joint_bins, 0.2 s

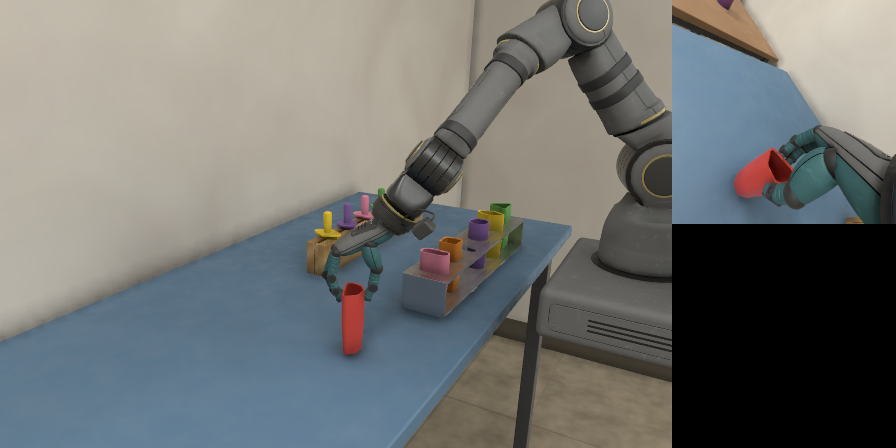R joints -17 29 37 111 -78 30 87, 402 342 95, 0 0 -100, 91 41 0, 26, tips 13 19 104, 20 58 105, 6 58 105. Torso joints 586. Base. Camera 6 1024 452, 50 -81 -30, -85 -53 1

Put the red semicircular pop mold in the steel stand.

159 106 152 132 173 123 71 35 128 128 128 128 128 128 128 128 128 128 128 128 128
